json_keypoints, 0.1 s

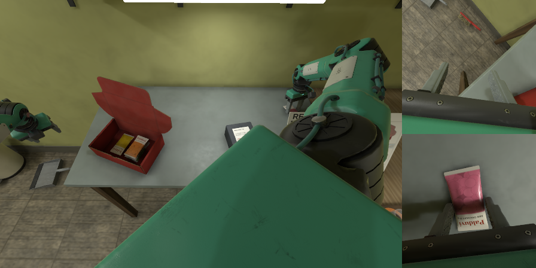R 264 -871 20, -19 7 -98, 41 91 -1, 55. L 848 102 131, 37 -4 -93, -11 -99 0, 70. Base. Head -43 54. Camera 109 -54 733, 43 -40 -81, -69 -73 0
{"right": {"points": [286.5, -880.1, 138.1, 248.8, -905.4, 20.8, 279.9, -836.8, 20.2]}, "left": {"points": [803.4, 106.9, 242.3, 843.0, 57.0, 131.1, 852.7, 146.4, 130.8]}, "base": [0.0, 0.0, 0.000], "head": [-0.756, 0.941]}

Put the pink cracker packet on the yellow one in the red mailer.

{"right": {"points": [286.3, -880.0, 138.1, 248.6, -905.3, 20.9, 279.7, -836.7, 20.2]}, "left": {"points": [803.3, 107.0, 242.3, 842.9, 56.9, 131.2, 852.7, 146.3, 130.8]}}
